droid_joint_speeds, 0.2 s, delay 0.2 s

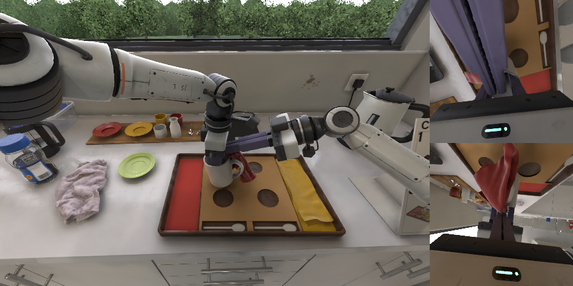R joints 52 50 -47 102 112 -54 134, 508 -63 162, 19 89 -41, -98 21 0, 2. L joints 112 -6 -125 65 -51 70 133, 511 -34 65, 0 -1 -100, -98 21 0, 36. Torso joints 335. Base. Head -3 39. Camera 156 -5 466, 78 -4 -63, -5 -100 0

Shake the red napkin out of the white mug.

[-0.01, 0.02, 0.02, 0.00, 0.03, -0.02, -0.02, 1.00, 0.00, 0.00, 0.00, 0.00, 0.00, 0.00, 0.00, 0.45, 0.000, 0.000, 0.000, 0.00, 0.00, 0.00]
